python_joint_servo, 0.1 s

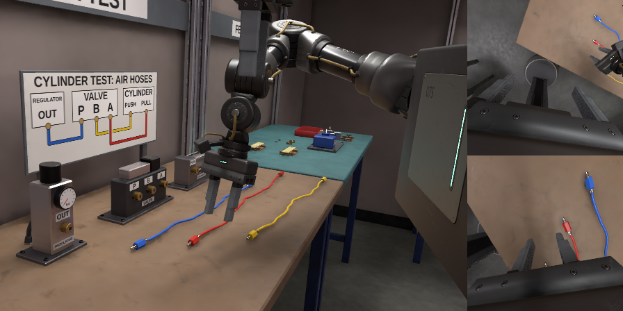R joints 111 40 -119 126 -57 -2 -71, 464 -222 91, 13 19 -97, 89 -46 3, 42. L joints 143 7 -96 101 -78 52 -172, 386 31 397, 0 0 -100, 0 -100 0, 110. Torso joints 731. Camera 324 578 403, 14 -96 -23, -99 -16 6
right.servo_j([1.939, 0.702, -2.083, 2.192, -0.987, -0.033, -1.234])
right.gripper.move(0.042)
left.servo_j([2.504, 0.114, -1.676, 1.770, -1.356, 0.907, -3.004])
left.gripper.move(0.110)
torso.move(0.731)

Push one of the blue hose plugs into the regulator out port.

right.servo_j([1.828, 0.859, -2.068, 2.017, -0.814, 0.060, -1.685])
left.servo_j([2.504, 0.115, -1.678, 1.769, -1.357, 0.908, -3.006])
